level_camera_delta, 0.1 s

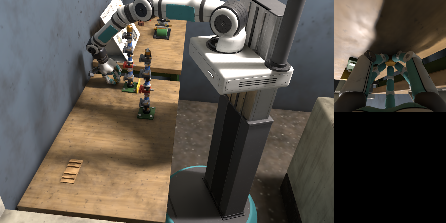R -240 913 1512, 36 91 23, 34 -36 87, 21, tips 0 -20 146, 19 -6 146, 11 16 147, -9 13 146, -18 -6 146. Base. Camera 937, 3 60 80, 100 -6 0

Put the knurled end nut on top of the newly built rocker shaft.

R495500481500500500485t500503498i493502497m495492495r503496497l507502497 B500500500
